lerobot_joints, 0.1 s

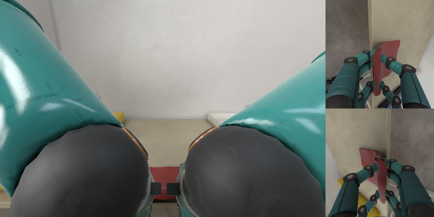R joints 88 36 -102 125 30 -87 -59, 409 -51 36, 61 0 -79, -79 -1 -61, 2, tips 0 -10 144, 12 9 146, -12 8 145. L joints 102 30 -115 124 35 -78 -46, 409 43 37, 61 -1 -79, 79 -1 61, 1, tips 0 9 144, 12 -9 145, -12 -9 145. Torso joints 468. Base. Head 0 14. Camera 201 0 288, 97 0 -25, 0 -100 0
{"right_j1.pos": 88.4, "right_j2.pos": 35.5, "right_j3.pos": -101.7, "right_j4.pos": 124.7, "right_j5.pos": 29.9, "right_j6.pos": -86.5, "right_j7.pos": -59.2, "right_grip.pos": 1, "right_thumb_x.pos": 0.0, "right_thumb_y.pos": -10.2, "right_thumb_z.pos": 143.8, "right_index_x.pos": 11.5, "right_index_y.pos": 9.3, "right_index_z.pos": 145.8, "right_middle_x.pos": -11.5, "right_middle_y.pos": 7.9, "right_middle_z.pos": 145.4, "left_j1.pos": 102.5, "left_j2.pos": 30.0, "left_j3.pos": -114.7, "left_j4.pos": 123.8, "left_j5.pos": 34.8, "left_j6.pos": -77.7, "left_j7.pos": -45.8, "left_grip.pos": 1, "left_thumb_x.pos": 0.0, "left_thumb_y.pos": 9.1, "left_thumb_z.pos": 143.6, "left_index_x.pos": 11.5, "left_index_y.pos": -9.4, "left_index_z.pos": 145.1, "left_middle_x.pos": -11.5, "left_middle_y.pos": -9.5, "left_middle_z.pos": 145.0, "t1.pos": 468.4, "forward.pos": 0.0, "left.pos": 0.0, "turn_left.pos": 0.0, "pan.pos": 0.1, "tilt.pos": 14.3}

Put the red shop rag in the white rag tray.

{"right_j1.pos": 89.2, "right_j2.pos": 36.1, "right_j3.pos": -101.1, "right_j4.pos": 125.2, "right_j5.pos": 30.7, "right_j6.pos": -86.7, "right_j7.pos": -59.6, "right_grip.pos": 0, "right_thumb_x.pos": 0.0, "right_thumb_y.pos": -3.1, "right_thumb_z.pos": 140.8, "right_index_x.pos": 11.5, "right_index_y.pos": 4.1, "right_index_z.pos": 143.8, "right_middle_x.pos": -11.5, "right_middle_y.pos": 2.4, "right_middle_z.pos": 143.4, "left_j1.pos": 103.6, "left_j2.pos": 30.9, "left_j3.pos": -114.2, "left_j4.pos": 124.4, "left_j5.pos": 35.6, "left_j6.pos": -77.5, "left_j7.pos": -46.4, "left_grip.pos": 0, "left_thumb_x.pos": 0.0, "left_thumb_y.pos": 2.3, "left_thumb_z.pos": 140.7, "left_index_x.pos": 11.5, "left_index_y.pos": -3.9, "left_index_z.pos": 143.2, "left_middle_x.pos": -11.5, "left_middle_y.pos": -5.3, "left_middle_z.pos": 143.2, "t1.pos": 468.4, "forward.pos": 0.1, "left.pos": 0.0, "turn_left.pos": 0.0, "pan.pos": 0.1, "tilt.pos": 14.3}
